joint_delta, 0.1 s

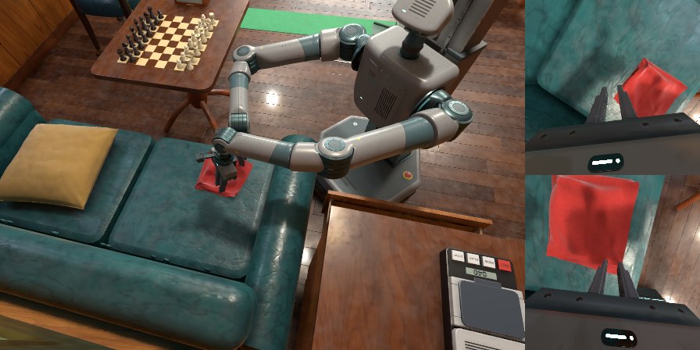R joints 78 36 -84 97 -102 92 106, 635 -197 502, 4 -4 -100, -71 -70 0, 23. L joints 97 -5 -105 50 93 -74 53, 788 -87 594, 26 -1 -96, -6 -100 0, 24. Torso joints 318. Camera 885 471 1604, -22 -44 -87, -85 52 -5

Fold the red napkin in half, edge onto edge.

R487498484498487478503502 L501500500500501499499500 T499
